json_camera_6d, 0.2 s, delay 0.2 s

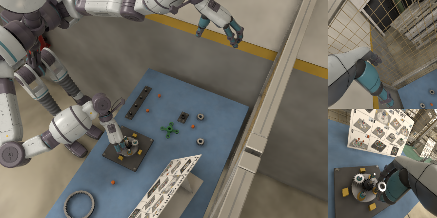R -225 176 1525, 1 54 84, 34 79 -51, 34, tips 21 26 153, 34 81 155, 9 81 154. L 194 -260 1107, 16 45 88, -90 -30 32, 119, tips 21 14 152, 30 -130 154, 6 -130 154. Camera 1458, -1 -54 -84
{"right": {"position": [-0.225, 0.176, 1.525], "rotation": [0.940, -0.292, 0.176, 0.341, 0.791, -0.509], "gripper": 0.034, "thumb": [0.021, 0.026, 0.153], "index": [0.034, 0.081, 0.155], "middle": [0.009, 0.081, 0.154]}, "left": {"position": [0.194, -0.260, 1.107], "rotation": [-0.406, 0.842, -0.354, -0.899, -0.299, 0.321], "gripper": 0.119, "thumb": [0.021, 0.014, 0.152], "index": [0.030, -0.130, 0.154], "middle": [0.006, -0.130, 0.154]}}

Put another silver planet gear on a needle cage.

{"right": {"position": [-0.225, 0.181, 1.533], "rotation": [0.942, -0.289, 0.174, 0.337, 0.792, -0.509], "gripper": 0.020, "thumb": [0.024, 0.044, 0.150], "index": [0.033, 0.071, 0.152], "middle": [0.009, 0.073, 0.151]}, "left": {"position": [0.194, -0.260, 1.107], "rotation": [-0.406, 0.842, -0.354, -0.899, -0.299, 0.321], "gripper": 0.119, "thumb": [0.021, 0.014, 0.152], "index": [0.030, -0.130, 0.154], "middle": [0.006, -0.130, 0.154]}}
